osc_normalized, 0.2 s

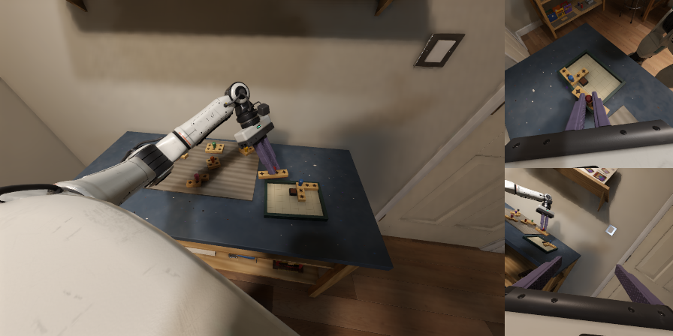R 314 -398 244, 81 58 -7, 56 -72 40, 128. L 530 209 97, -5 -57 -82, -100 10 -1, 16. Base. Head 33 46. Camera 138 44 526, 59 38 -71, 54 -84 0

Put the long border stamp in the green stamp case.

[0.000, 0.000, 0.000, 0.000, 0.000, 0.000, -1.00, 0.012, -0.031, -0.008, -0.001, 0.001, -0.045, 1.00, 0.000, 0.000, 0.000, 0.000, 0.000]
